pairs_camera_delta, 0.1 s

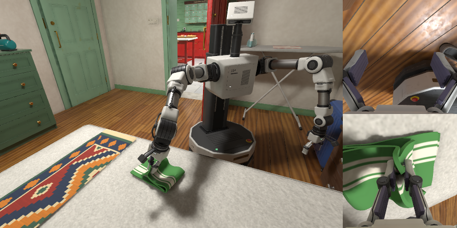R -81 232 757, -29 81 52, -77 -52 38, 11. L 856 231 1083, 3 89 45, -94 18 -28, 96. Camera 1122, -3 -89 -45

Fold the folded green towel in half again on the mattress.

R: position x=+0 y=+0 z=-1 rotation rx=+0.4 ry=-0.2 rz=+0.3 grip=-5 | L: position x=+0 y=+0 z=+0 rotation rx=+0.1 ry=+0.0 rz=+0.0
